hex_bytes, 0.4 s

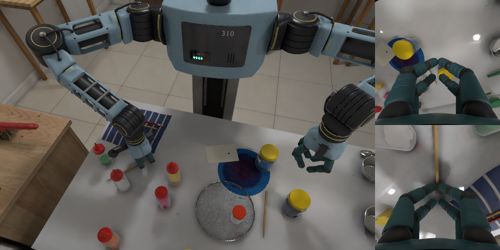R -179 720 387, 0 100 0, -51 0 86, 2, tips 19 -10 130, 19 9 131, -19 9 131, -19 -10 131. L 301 571 293, 0 100 0, 81 0 -59, 0, tips 19 8 131, 19 -7 130, -19 -11 131, -19 11 131. Base. Camera 735, -3 80 59, 100 4 0

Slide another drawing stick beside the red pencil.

90D7F27CA8147EE7E4FAD80080080080080280E80080A7F4800800800800800800800800800FED800800800800800800800800800800800800800800800
